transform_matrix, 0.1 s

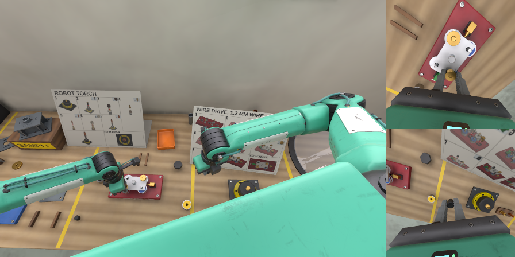R 369 -162 183, 5 1 -100, 11 -99 0, 17. L 455 178 66, 0 1 -100, -100 -7 0, 25. Base. Head -18 53. Camera 126 -23 815, 57 -19 -80, -31 -95 0
right matrix: 0.993 0.109 0.048 0.369 0.109 -0.994 0.005 -0.162 0.049 0.000 -0.999 0.183; gripper: 0.017
left matrix: 0.069 -0.998 0.003 0.455 -0.998 -0.069 0.007 0.178 -0.006 -0.003 -1.000 0.066; gripper: 0.025
base: 0.000 0.000 0.000
head: -0.314 0.925

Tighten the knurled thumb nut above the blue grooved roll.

right matrix: 0.993 0.109 0.048 0.369 0.109 -0.994 0.005 -0.162 0.048 0.000 -0.999 0.183; gripper: 0.000
left matrix: -0.417 -0.909 -0.003 0.456 -0.909 0.417 0.009 0.179 -0.007 0.006 -1.000 0.066; gripper: 0.000
head: -0.313 0.925
